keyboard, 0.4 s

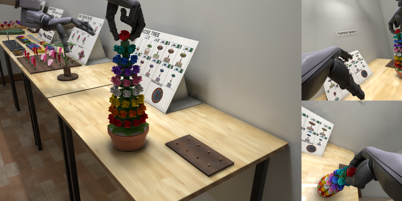R -69 131 758, -1 100 0, 98 1 18, 24, tips 13 24 124, 22 62 125, 5 64 125, -12 43 56, -28 40 51. L -284 210 1095, 58 75 -32, -81 56 -17, 96, tips 15 12 123, 26 -105 124, 5 -106 125, -16 -106 122, -40 -102 103. Base. Camera 468, 0 39 92, 100 0 0

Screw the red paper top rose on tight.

R> x15
